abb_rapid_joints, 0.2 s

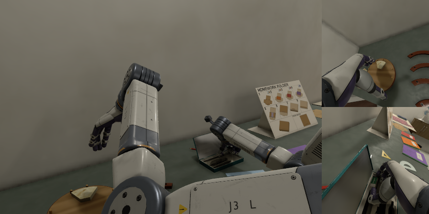R joints 17 17 17 84 -29 -95 101, 488 -564 772, 26 -16 -95, -52 -85 0, 25, tips 16 18 107, 17 72 108, 6 44 69, -10 41 61, -21 40 55. L joints 67 8 -52 84 28 -97 50, 649 6 1016, 0 0 -100, -100 0 0, 96, tips 15 12 123, 21 -106 124, 4 -106 125, -13 -107 122, -28 -104 102. Torso joints 690. Base. Camera 232 476 1296, 48 -84 -26, -87 -49 -4
T_ROB_R: MoveAbsJ [17.1,17.3,17.0,83.9,-29.0,-95.5,101.0], vmax, fine, tool0;
T_ROB_R: g_MoveTo 24.9;
T_ROB_R: Set_thumb [15.6,17.9,106.7];
T_ROB_R: Set_index [16.6,71.9,108.0];
T_ROB_R: Set_middle [6.3,43.6,68.7];
T_ROB_R: Set_ring [-9.7,41.0,60.8];
T_ROB_R: Set_little [-21.3,40.5,55.2];
T_ROB_L: MoveAbsJ [66.6,8.3,-51.8,84.0,28.0,-96.8,49.8], vmax, fine, tool0;
T_ROB_L: g_MoveTo 96.0;
T_ROB_L: Set_thumb [15.0,12.0,123.1];
T_ROB_L: Set_index [21.1,-105.6,124.2];
T_ROB_L: Set_middle [4.0,-106.2,125.3];
T_ROB_L: Set_ring [-12.6,-106.9,121.5];
T_ROB_L: Set_little [-28.2,-104.4,102.2];
Set_torso [689.5];
Set_base [0.0,0.0,0.0];

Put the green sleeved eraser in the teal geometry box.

T_ROB_R: MoveAbsJ [17.1,17.3,17.0,84.0,-29.0,-95.6,101.0], vmax, fine, tool0;
T_ROB_R: g_MoveTo 25.1;
T_ROB_R: Set_thumb [16.5,18.6,106.7];
T_ROB_R: Set_index [16.5,74.2,108.0];
T_ROB_R: Set_middle [6.3,43.6,69.2];
T_ROB_R: Set_ring [-9.8,41.1,60.5];
T_ROB_R: Set_little [-21.0,40.5,55.2];
Set_base [0.0,0.1,0.0];
